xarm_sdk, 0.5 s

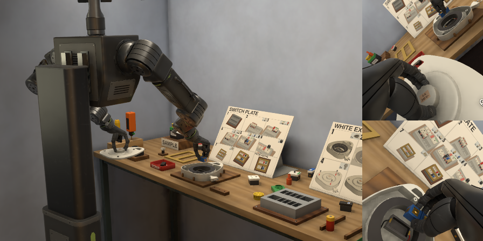R 593 -29 95, 6 -4 -100, 97 -23 7, 14, tips 13 25 104, 20 51 105, 5 52 105, -9 36 47, -19 35 42. L 335 229 152, 0 -1 -100, -98 20 0, 33, tips 10 -14 104, 20 -59 106, 6 -62 105, -8 -36 47, -18 -35 43. Base. Camera -996 -1270 669, 75 64 -20, 65 -76 -3
right.set_servo_cartesian([592.6, -29.0, 95.3, 176.1, 1.5, 76.4])
right.set_gripper_position(147)
right.move_thumb(13.2, 25.0, 104.4)
right.move_index(19.9, 51.2, 105.2)
right.move_middle(5.0, 51.8, 104.6)
right.move_ring(-8.8, 36.0, 47.1)
right.move_little(-18.5, 35.2, 42.4)
left.set_servo_cartesian([334.7, 228.7, 151.7, -180.0, -0.3, -101.5])
left.set_gripper_position(351)
left.move_thumb(10.5, -14.5, 104.3)
left.move_index(20.4, -59.2, 105.7)
left.move_middle(5.6, -61.6, 104.7)
left.move_ring(-8.4, -36.2, 46.7)
left.move_little(-18.1, -34.7, 42.6)
base.move(0.0, 0.0, 0.0)

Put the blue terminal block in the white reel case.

right.set_servo_cartesian([590.1, -29.5, 76.8, 176.5, 1.0, 76.9])
right.set_gripper_position(5)
right.move_thumb(13.2, 35.0, 101.4)
right.move_index(19.2, 46.5, 103.7)
right.move_middle(5.0, 48.8, 102.6)
right.move_ring(-8.5, 35.8, 47.0)
right.move_little(-18.2, 35.2, 42.3)
left.set_servo_cartesian([335.9, 227.1, 151.9, -180.0, -0.2, -101.5])
left.set_gripper_position(195)
left.move_thumb(13.5, -35.5, 99.3)
left.move_index(18.0, -47.4, 102.8)
left.move_middle(4.7, -51.4, 101.6)
left.move_ring(-8.6, -35.6, 47.2)
left.move_little(-17.8, -34.7, 42.6)
base.move(0.0, -0.1, 0.0)
